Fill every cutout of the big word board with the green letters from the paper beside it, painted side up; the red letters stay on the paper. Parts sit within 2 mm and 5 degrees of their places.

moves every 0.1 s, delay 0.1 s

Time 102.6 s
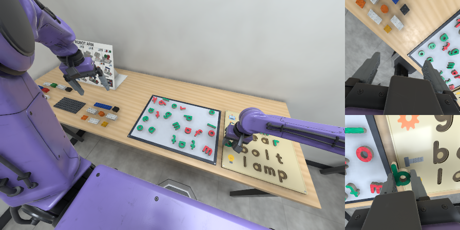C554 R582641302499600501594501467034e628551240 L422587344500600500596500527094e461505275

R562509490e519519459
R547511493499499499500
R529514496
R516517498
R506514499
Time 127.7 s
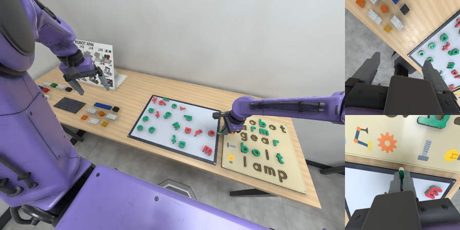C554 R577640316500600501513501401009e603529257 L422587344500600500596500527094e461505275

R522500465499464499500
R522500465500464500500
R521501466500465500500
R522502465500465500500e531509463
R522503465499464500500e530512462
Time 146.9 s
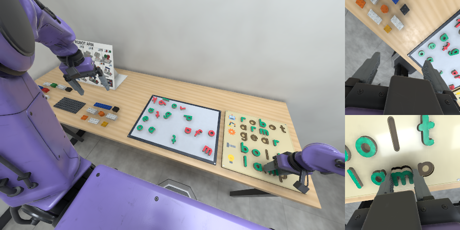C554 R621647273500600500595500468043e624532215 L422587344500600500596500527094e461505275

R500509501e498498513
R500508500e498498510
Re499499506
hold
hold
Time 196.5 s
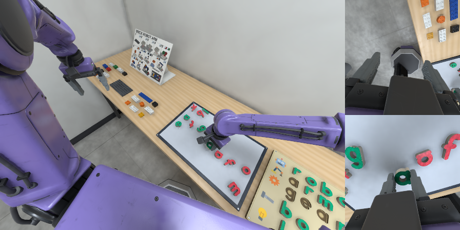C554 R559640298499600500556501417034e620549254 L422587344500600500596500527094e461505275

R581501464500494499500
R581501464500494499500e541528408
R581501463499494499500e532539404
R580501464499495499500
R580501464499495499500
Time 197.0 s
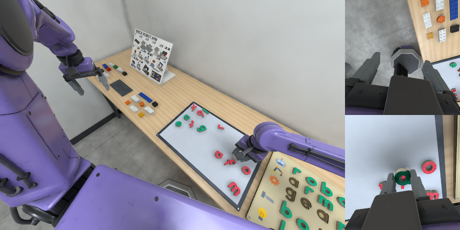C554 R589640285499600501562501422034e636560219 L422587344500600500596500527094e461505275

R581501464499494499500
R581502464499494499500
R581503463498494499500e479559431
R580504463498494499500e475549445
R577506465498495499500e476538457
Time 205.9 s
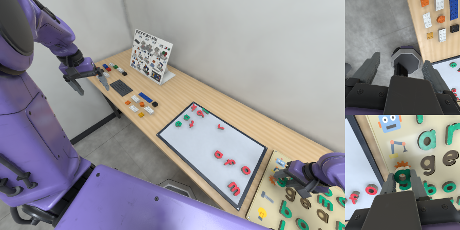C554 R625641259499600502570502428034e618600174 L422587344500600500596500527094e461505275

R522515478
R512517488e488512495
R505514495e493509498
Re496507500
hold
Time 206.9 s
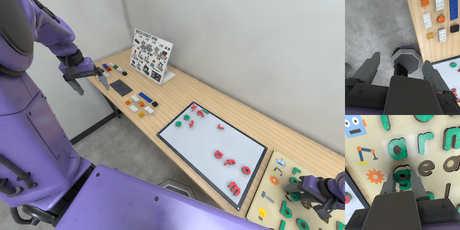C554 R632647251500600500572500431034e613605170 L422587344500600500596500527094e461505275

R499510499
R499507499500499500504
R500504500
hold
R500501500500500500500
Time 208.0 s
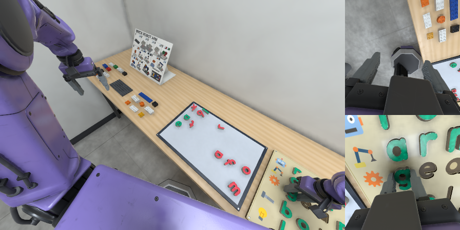C554 R632650251500600500572500431047e612606170 L422587344500600500596500527094e461505275

hold
hold
R500495500
R500487500
R497481503e507491502
R491479507500501500500e511489505
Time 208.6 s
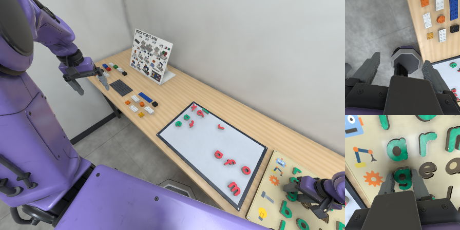C554 R632648251500600500573500431040e613604170 L422587344500600500596500527094e461505275

R480481515500502500500e516486510
R468483525500504500500e525479518
R455486536500505500500e534472529
R444490544500506500500
R437493549500506501505
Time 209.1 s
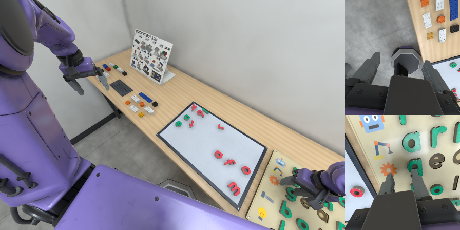C554 R622642259500600500570500428040e623596178 L422587344500600500596500527094e461505275

R434496550500506501500
R435498549500506501500
R436499548501507500500
R435500549501507500500e500408606
R432501550501507501500
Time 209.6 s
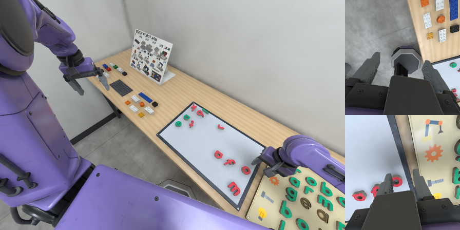C554 R598640278501600499564499423045e636562211 L422587344500600500596500527094e461505275

R429501551501507502500
R427501552501506502500e461462597
R426500552502506502500e455475588
R426500552502506502500e450485580
R426500551501507502500e446492573
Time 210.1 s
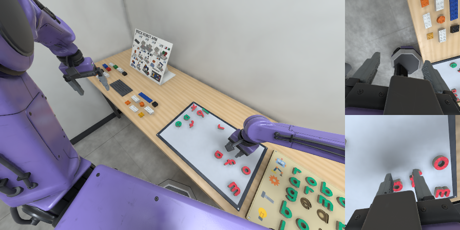C554 R573640298502600499556498417045e622546248 L422587344500600500596500527094e461505275

R426500551501507502500e443498566
R426500551501507501500e440503559
R426500551501506501500e438508553
R427500550501506501500e436512547
R427500550501506501500e434515541
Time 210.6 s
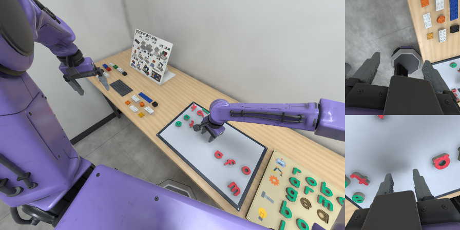C554 R546640317501600499549498413045e600546272 L422587344500600500596500527094e461505275

R429502548502507501500e433520536
R433506545502506501500e435524530
R441510539501506501500e442526522
R454513530501504501500e453525516
R468513521501503501500
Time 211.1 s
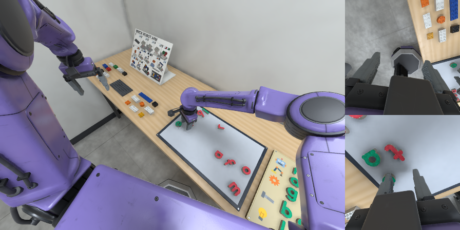C554 R521642334501600499541499409045e576555284 L422587344500600500596500527094e461505275

R482509513
hold
hold
hold
hold
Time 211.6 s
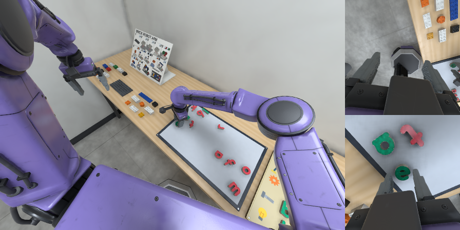C554 R515645339500600500539500408045e571558285 L422587344500600500596500527094e461505275

R501507500501501500500
R501513500500502500500
R501515499500502500500
R500511500
R500506500
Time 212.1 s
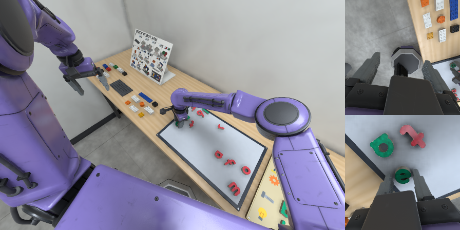C554 R515649339500600500538500407045e570560286 L422587344500600500596500527094e461505275

R500503500500501500488
hold
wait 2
R500498500
R500492500
R501485499
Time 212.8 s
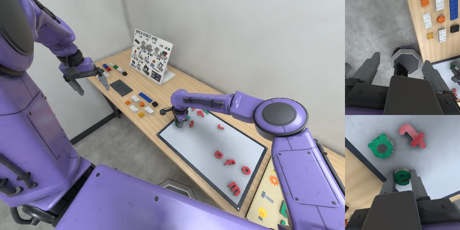C554 R515650339500600500537500407035e570560286 L422587344500600500596500527094e461505275

R507481496500499500500e512488496
R514481491500498500500
R528482482500497500500
R541484474500496500500e545476485
R555487465500495500500e557474478
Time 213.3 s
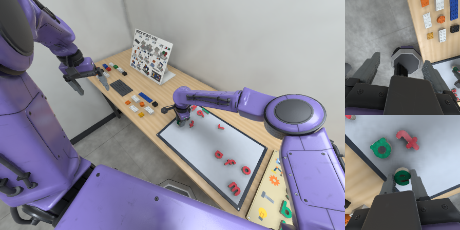C554 R520643336500600500539500408035e578553283 L422587344500600500596500527094e461505275

R564491458500494500500e565477471
R569495454500494500500e567480465
R571498451499494500500e567484459
R571499450499493500500e564489454
R571500449499493500500e562493448
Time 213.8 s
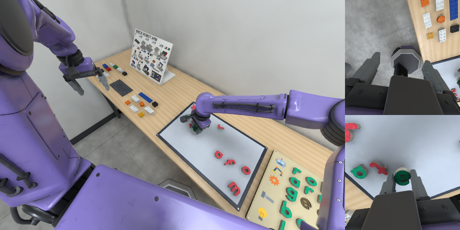C554 R544640320500600501546501411035e603546269 L422587344500600500596500527094e461505275

R571500449499493500500e560498442
R571501449499494499500e558504436
R571501448499494499500e554508429
R571501448499493499500e551517421
R570500447499493500500e545523413
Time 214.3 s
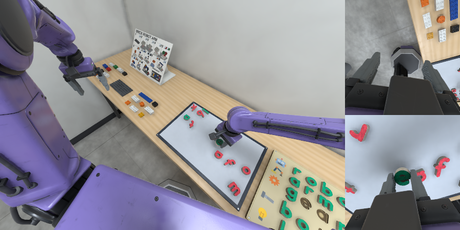C554 R571640301500600501553501415035e625547244 L422587344500600500596500527094e461505275

R569500447499493500500e539535405
R568501447499494499500e530549399
R566501448499494499500e518571395
R562502449499494499500e502595395
R560502450499493500500e483602402
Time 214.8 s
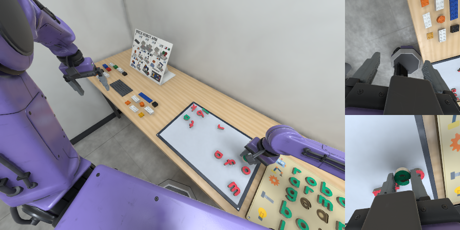C554 R597640281500600501560501420035e636568204 L422587344500600500596500527094e461505275

R561502449499493499500e466597414
R565502446498494499500e455579426
R568503443498494498500e450561438
R568504442498494498500e451545449
R565505444498494498500e456534461
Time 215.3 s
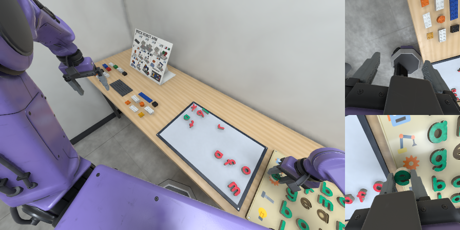C554 R620640262499600502567502426035e620599176 L422587344500600500596500528094e461505275

R560507447498494499500e462527472
R550509455e471521482
R538511465498496499500
R525514477
R514517487e492502494
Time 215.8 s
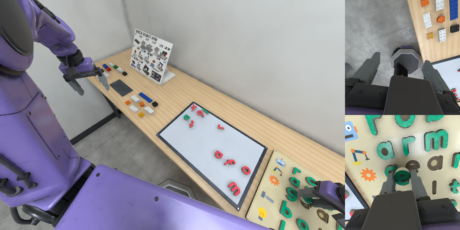C554 R640643244499600501572501430035e609608168 L422587344500600500596500527094e461505275

R506515494e497498496
Re499496497
R501505500
hold
R500501500
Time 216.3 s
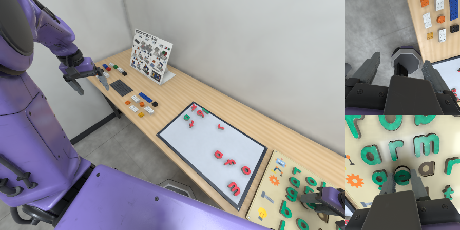C554 R642647242500600500572500431035e608607167 L422587344500600500596500527094e461505275

hold
R500500500500500500493
R500501500
R500503500
R500506500
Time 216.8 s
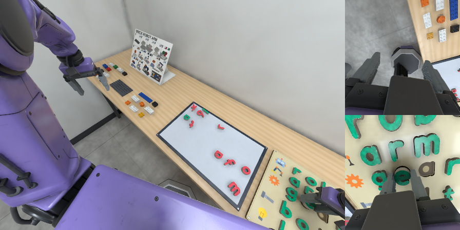C554 R642647242500600500572500431035e608607167 L422587344500600500596500527094e461505275

R500509500
R500508500
hold
hold
hold
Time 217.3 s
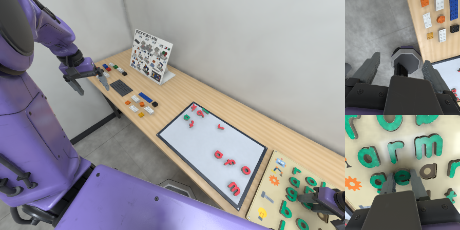C554 R642650242500600500572500431035e607608167 L422587344500600500596500527094e461505275

R500501500500499500514
R500501500500499500506
hold
R500500500500500500500
hold
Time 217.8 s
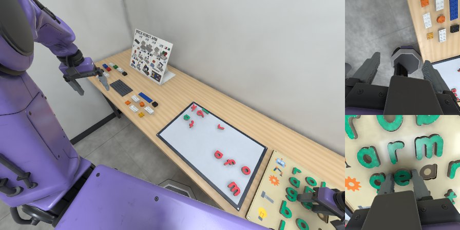C554 R642650242500600500573500431041e607609167 L422587344500600500596500527094e461505275

R499493500
R499485500
R495480504500498500500
R490479509500496500500
R478481521500491500500e517488509
R465483532500487500500e523486515
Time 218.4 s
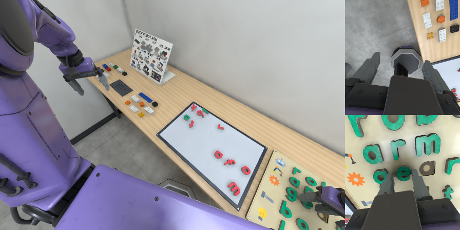C554 R641645243500600500574500433041e610604167 L422587344500600500596500527094e461505275

R452487545500482500500e532483525
R442491553500479500500e540475536
R436495559500476501500e547466549
R432498562500475501500
R434499560500476501500
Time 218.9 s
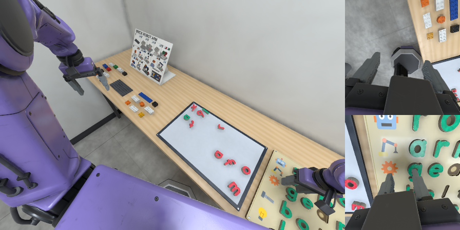C554 R622640262500600500588500453041e626594182 L422587344500600500596500527094e461505275

R439499555501478500500
R442499553501479500500e522397593
R440500555501478501500e501404605
R435501560501476501500
R430501564501475502500
